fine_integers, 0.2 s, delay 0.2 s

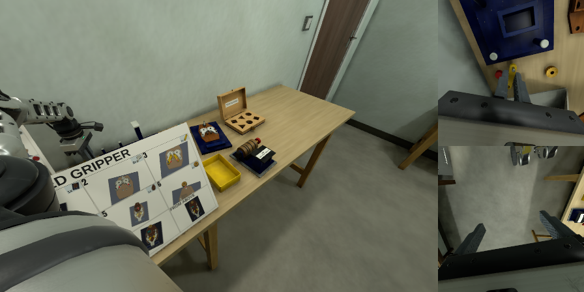R 302 -295 466, 0 0 -100, 0 100 0, 110. L 208 740 46, 0 0 -100, -70 -71 0, 12. Base. Head 34 42. Camera 109 47 535, 62 42 -66, 57 -82 0
30227,-29511,46610,5,31415,3,11000,20770,74030,4612,29070,-11890,1,1221,0,0,0,6011,7264

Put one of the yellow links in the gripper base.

30224,-29516,46609,11,31412,5,11000,17796,68934,4685,29072,-11881,0,0,12,-9,-3,6009,7237
